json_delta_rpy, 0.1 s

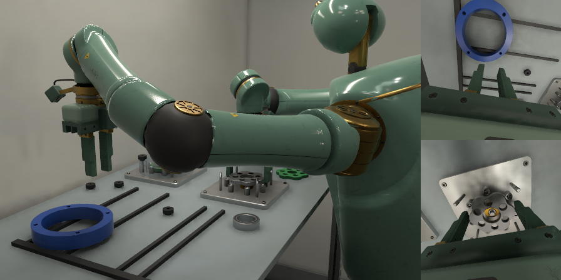R 392 40 863, 0 0 -100, -100 1 0, 88. L 542 396 958, 0 0 -100, -8 -100 0, 27. Base. Camera 5 981 1195, 45 -86 -24, -89 -46 0

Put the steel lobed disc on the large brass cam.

{"right": {"position": {"x": -0.1, "y": -0.1, "z": -1.0}, "grip": 0.71}}
